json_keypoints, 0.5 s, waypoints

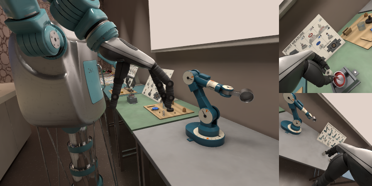R 346 -434 1163, 0 0 -100, 100 0 0, 96, tips 15 -12 123, 21 106 124, 4 106 125. L 242 647 991, 0 0 -100, -94 -34 0, 18, tips 16 -28 124, 21 -62 125, 4 -59 126. Base. Camera 359 -775 1264, -3 97 -23, 100 2 -7
{"right": {"points": [346.5, -434.0, 1283.4, 288.5, -434.1, 1163.4, 404.5, -434.0, 1163.4], "thumb": [15.0, -11.9, 123.1], "index": [21.2, 105.6, 124.3], "middle": [4.0, 106.2, 125.3]}, "left": {"points": [241.9, 646.9, 1111.1, 224.2, 640.3, 991.1, 259.6, 653.2, 991.1], "thumb": [15.6, -27.8, 124.1], "index": [20.8, -61.9, 125.2], "middle": [3.6, -59.1, 125.6]}, "base": [0.0, 0.0, 0.000]}

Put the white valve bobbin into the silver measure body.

{"left": {"points": [239.4, 644.3, 1105.2, 228.3, 640.2, 985.3, 250.2, 648.1, 985.2], "thumb": [16.0, -31.6, 123.3], "index": [21.4, -59.3, 124.9], "middle": [3.7, -57.7, 125.2]}, "base": [-0.2, 0.5, 0.000]}
